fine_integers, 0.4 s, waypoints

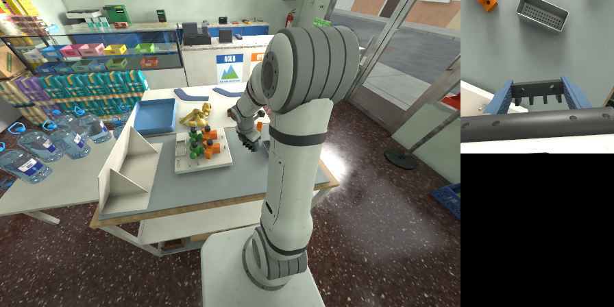R 514 -61 142, 13 -26 -96, -86 -50 2, 72. Base. Camera 1 136 678, 66 -12 -74, -18 -98 0
51387,-6066,14227,25632,-14661,3699,7155,0,0,0

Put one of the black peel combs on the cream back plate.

61045,4721,18253,28720,-9560,3951,5825,-3,-4,5
